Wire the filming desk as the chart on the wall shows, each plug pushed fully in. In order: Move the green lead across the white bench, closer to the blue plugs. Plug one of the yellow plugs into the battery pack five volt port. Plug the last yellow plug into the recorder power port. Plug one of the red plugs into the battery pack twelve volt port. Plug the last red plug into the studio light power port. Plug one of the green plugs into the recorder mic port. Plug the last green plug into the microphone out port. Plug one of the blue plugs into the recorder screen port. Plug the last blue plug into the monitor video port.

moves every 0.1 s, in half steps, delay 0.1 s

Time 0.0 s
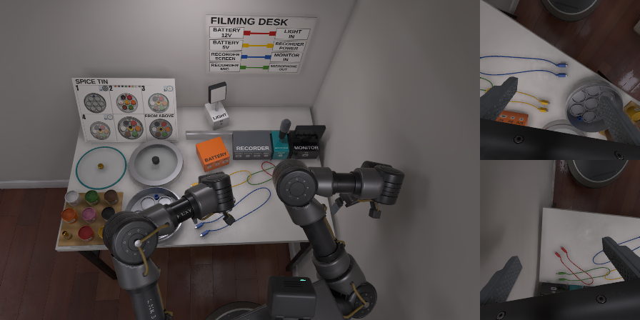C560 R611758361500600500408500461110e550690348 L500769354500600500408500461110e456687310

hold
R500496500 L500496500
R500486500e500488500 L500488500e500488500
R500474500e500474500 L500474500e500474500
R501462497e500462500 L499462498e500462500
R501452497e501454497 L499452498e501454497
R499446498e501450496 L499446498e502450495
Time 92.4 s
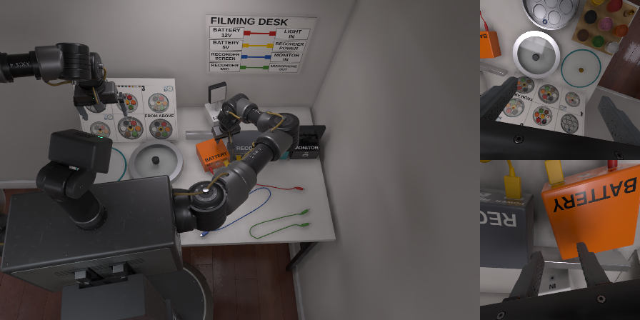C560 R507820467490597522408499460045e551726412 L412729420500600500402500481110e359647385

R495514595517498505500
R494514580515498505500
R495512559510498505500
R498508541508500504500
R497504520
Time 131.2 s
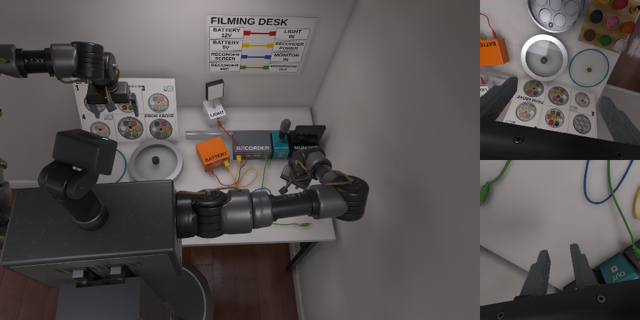C560 R583816401511598517415500553028e592708344 L420729421500600500401500489110e366647391

R554538400500542500500e507478453
R548552409502540499500
R544560419502538499500
R534564433500532500500
R524556453500526500500
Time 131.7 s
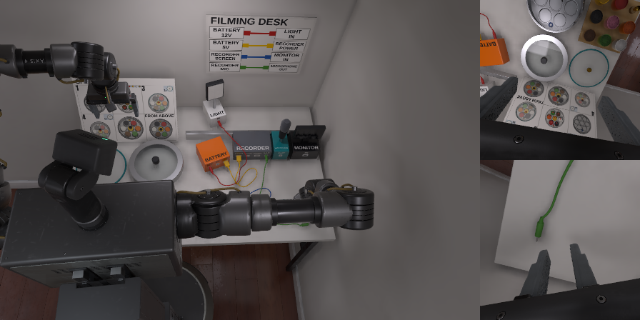C560 R594828380516598513437500578028e593706338 L420729421500600500401500489110e366647391

R517546469500518500500
R510534480500512500500
R505518490
hold
hold
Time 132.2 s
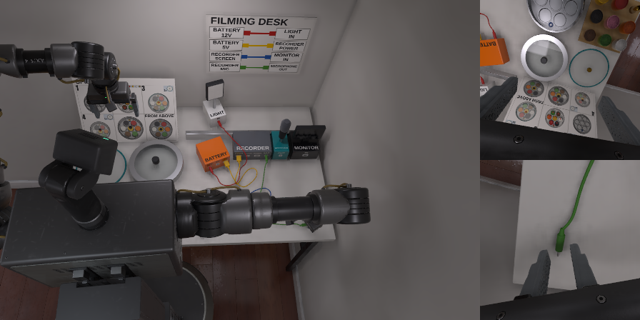C560 R597837374517598511447500585028e592710342 L420729421500600500401500489110e366647391

hold
hold
hold
R499498503
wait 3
R500508500499500498505
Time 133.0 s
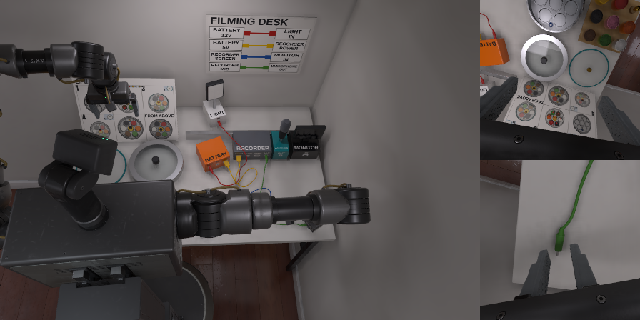C560 R597837374517598511447500585028e592710342 L420729421500600500401500489110e366647391

R500518500
R500524500500502500500
R500526500500502500497
R498522501
R498516501
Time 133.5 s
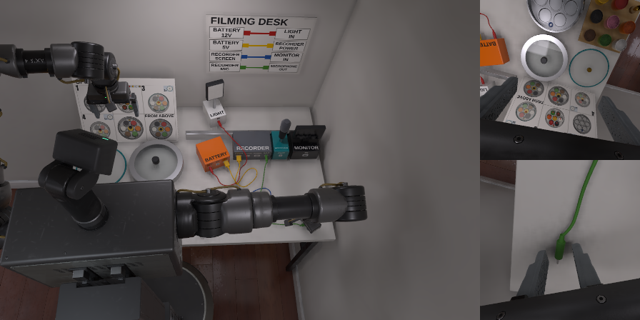C560 R597842374518598511447500585033e592715345 L420729421500600500401500489110e366647391

R498508501
R500506500
hold
hold
R500500500500500500470
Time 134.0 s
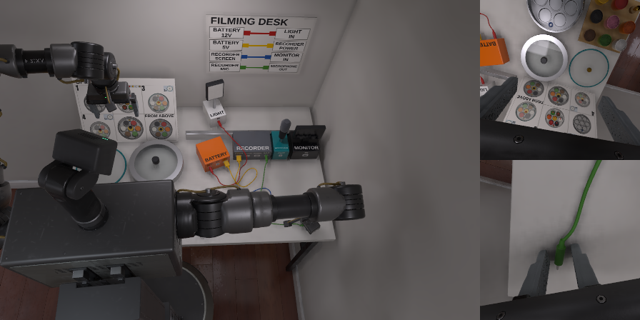C560 R597844374518598511447500585030e591716346 L420729421500600500401500489110e366647391

hold
hold
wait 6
R499500498
hold
hold
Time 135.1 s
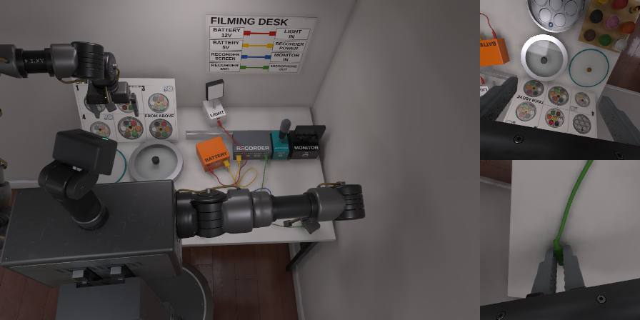C560 R597844374518598511447500585011e591716346 L420729421500600500401500489110e366647391

hold
R498480507500494500500
R495456517500488500500
R488430532500482500500
R480418545500474500500
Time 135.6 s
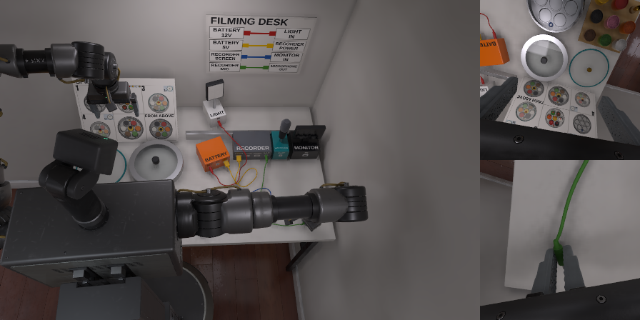C560 R596836377517598512441500581011e592711343 L421729421500600500401500489110e366647391

R475414566500466500500
R468422583498462501500
R463436600498458501500
R462456609498456501500
R460478614500456500500
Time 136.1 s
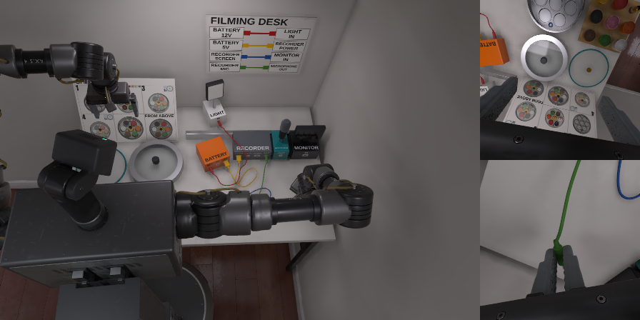C560 R589818396512598516419500559011e592707341 L420729421500600500401500489110e366647391

R456496617500456500500
R456512615500456500500
R457526613500456500500
R458542604500456500500
R461554594502458499500e460552586
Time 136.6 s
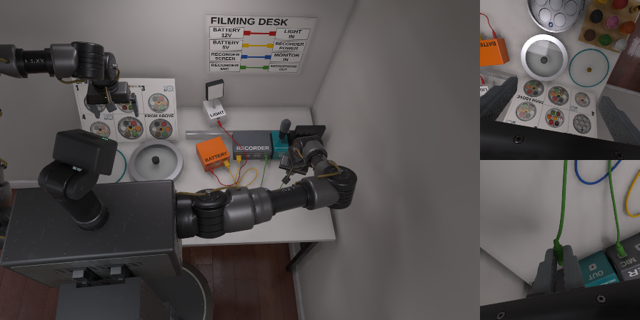C560 R578821426504598519403500523011e588719359 L420729421500600500401500489110e366647391

R469558575502464499500e461542575
R479554554502472499500
R489544534502480499500
R495532521502486499500
R497516510
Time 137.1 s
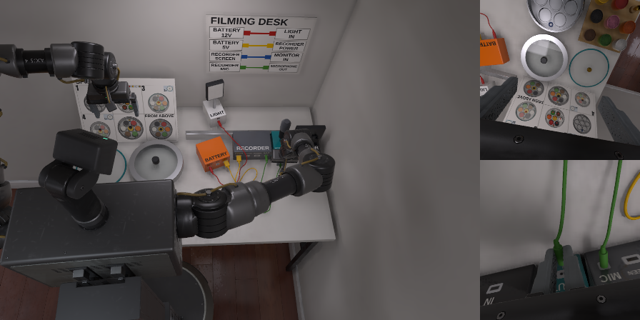C560 R572835442499598520400500495011e578731378 L420729421500600500401500489110e366647391

hold
hold
R499500498
R502500499500498500500
R508500504
R513498508
